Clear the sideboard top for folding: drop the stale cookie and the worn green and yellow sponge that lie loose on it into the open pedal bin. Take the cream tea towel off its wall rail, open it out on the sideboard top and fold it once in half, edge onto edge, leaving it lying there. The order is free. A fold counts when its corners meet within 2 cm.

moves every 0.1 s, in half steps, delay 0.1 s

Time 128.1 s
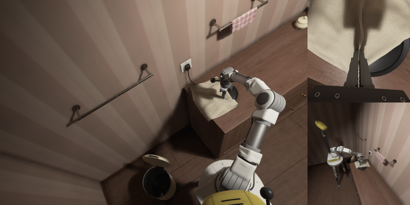C556 R557785420499600498552502585002e581683348

R516480503
R520486502
R522494502
R516504501
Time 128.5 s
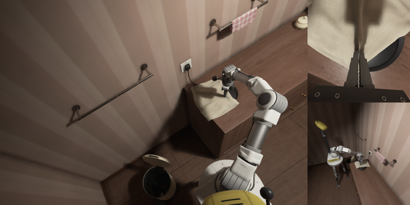C556 R559781421499600499552502585002e582682347

R508510499
hold
R502504500
hold
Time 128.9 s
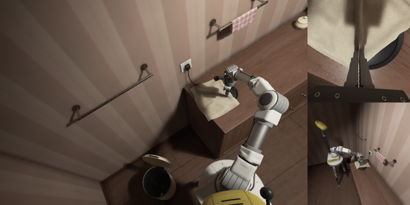C556 R562782421499600498552502585002e583683347

hold
hold
R500498500500500500530
R500494502500504500500
R501482508502518498500
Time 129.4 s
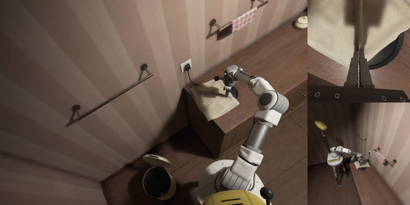C556 R562783421499600498552502585004e583683347

R503472517502532498500
R503476527502544498500
R506490538500548498500
R505500543500550498500
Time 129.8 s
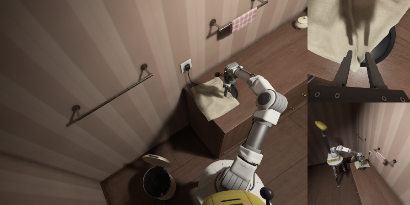C556 R562778425500600500571500570032e579682349

R505506543500548500500
R503512539502546500500
R504516535500540500500
R504522523500526500500
